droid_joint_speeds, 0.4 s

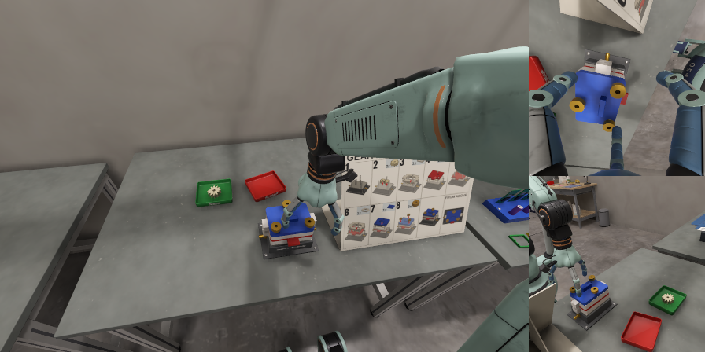R joints 2 -4 121 1 53 -158, 338 -14 152, 0 0 -100, -91 42 0, 123, tips 0 -69 147, 60 35 147, -60 35 147. Torso joints 187. Base. Camera 56 188 619, 69 -19 -70, -27 -96 0

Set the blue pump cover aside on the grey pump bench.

[-0.07, 0.02, -0.06, -0.04, 0.04, 1.70, 0.13, 0.000, 0.000, 0.000, 0.000, 0.000, 0.000, 0.000, 0.000, 0.000, 0.000, 0.000, 0.000, 0.000]
